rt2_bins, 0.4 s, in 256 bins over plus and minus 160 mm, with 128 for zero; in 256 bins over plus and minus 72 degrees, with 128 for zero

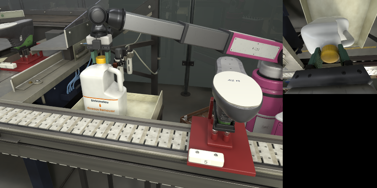R 167 940 997, 0 0 -100, -63 -78 0, 46. Camera -725 1260 1322, 77 -44 -47, -51 -86 -2

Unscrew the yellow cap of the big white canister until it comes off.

0 128 129 129 129 128 209 156
